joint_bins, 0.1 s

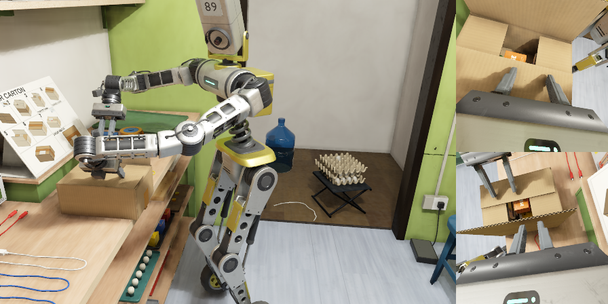R joints 72 41 -68 106 75 -65 6, 502 -62 201, 35 51 -79, 82 -57 0, 24. L joints 69 16 -53 38 98 -105 -103, 525 107 132, -40 -58 -71, -82 57 0, 60. Torso joints 441. Base. Camera 733 1264 675, -45 -81 -38, -88 48 1

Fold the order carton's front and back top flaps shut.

129 124 127 124 127 128 128 55 128 128 128 128 128 128 128 139 128 128 128 128
